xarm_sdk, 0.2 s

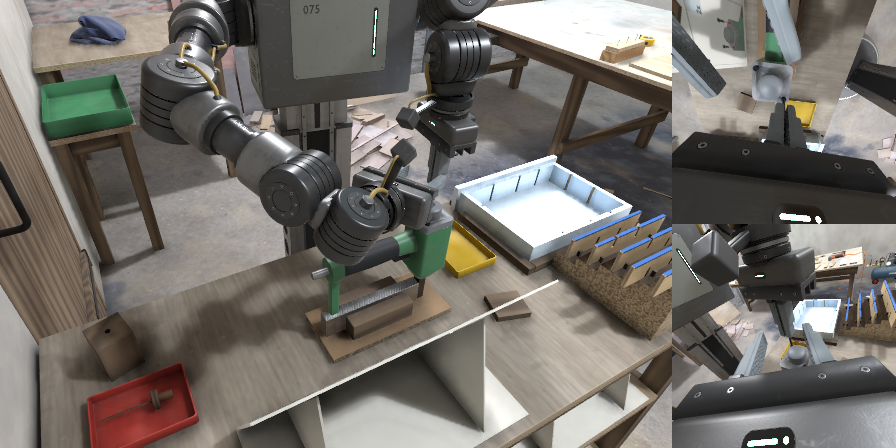R 557 -8 307, -61 77 -17, 79 62 -1, 51. L 512 48 267, 0 0 -100, -100 -6 0, 3. Base. Camera 1093 -322 687, -75 25 -61, 31 95 1
right.set_servo_cartesian([557.2, -8.1, 307.4, -178.3, -80.1, 126.4])
right.set_gripper_position(390)
left.set_servo_cartesian([512.2, 48.3, 267.1, 179.9, -0.3, -86.8])
left.set_gripper_position(27)
base.move(0.0, 0.0, 0.0)

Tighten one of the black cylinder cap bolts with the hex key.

right.set_servo_cartesian([557.1, -8.4, 307.2, -178.4, -80.0, 126.6])
left.set_servo_cartesian([511.4, 48.6, 265.9, 179.9, -0.3, -117.3])
left.set_gripper_position(0)
